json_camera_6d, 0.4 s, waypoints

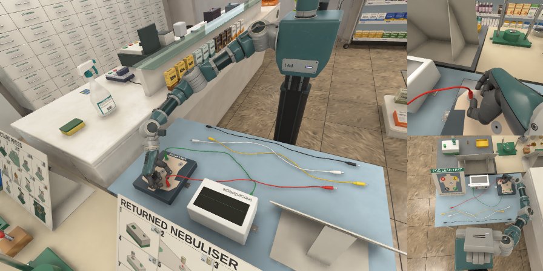R -147 186 761, 59 75 29, -53 63 -56, 11, tips 17 29 106, 17 66 108, 7 43 74, -10 41 66, -22 39 59. Base. Camera 669, -12 -75 -66
{"arm": {"position": [-0.147, 0.186, 0.761], "rotation": [0.607, -0.174, -0.776, -0.534, 0.633, -0.560], "gripper": 0.011, "thumb": [0.017, 0.029, 0.106], "index": [0.017, 0.066, 0.108], "middle": [0.007, 0.043, 0.074], "ring": [-0.010, 0.041, 0.066], "little": [-0.022, 0.039, 0.059]}, "base": [0.000, 0.000, 0.000]}

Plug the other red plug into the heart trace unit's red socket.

{"arm": {"position": [-0.155, 0.175, 0.756], "rotation": [0.607, -0.175, -0.775, -0.534, 0.633, -0.560], "gripper": 0.011, "thumb": [0.017, 0.029, 0.106], "index": [0.017, 0.066, 0.108], "middle": [0.007, 0.043, 0.074], "ring": [-0.010, 0.040, 0.066], "little": [-0.021, 0.039, 0.059]}, "base": [0.000, 0.000, 0.000]}
